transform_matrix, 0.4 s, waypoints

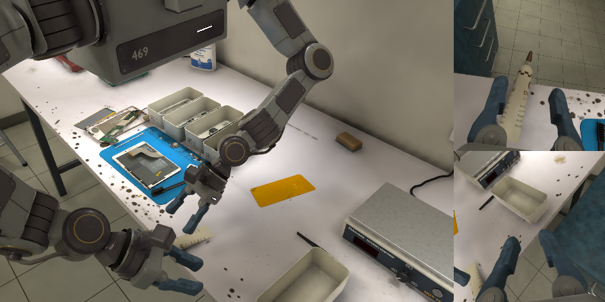R 337 -232 156, 58 56 -59, 69 -72 0, 25. L 182 -120 77, -15 -75 -64, -98 19 0, 53. Base. Camera 592 -441 658, -52 59 -62, 75 66 0
right matrix: 0.426 0.695 0.579 0.337 0.408 -0.719 0.562 -0.232 0.807 -0.003 -0.590 0.156; gripper: 0.025
left matrix: -0.126 -0.981 -0.148 0.182 -0.629 0.194 -0.753 -0.120 0.767 -0.001 -0.641 0.077; gripper: 0.053
base: 0.000 0.000 0.000

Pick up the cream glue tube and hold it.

right matrix: 0.426 0.695 0.579 0.337 0.408 -0.719 0.563 -0.232 0.807 -0.004 -0.590 0.156
left matrix: -0.148 -0.973 -0.178 0.184 -0.623 0.231 -0.747 -0.144 0.768 0.000 -0.641 0.051
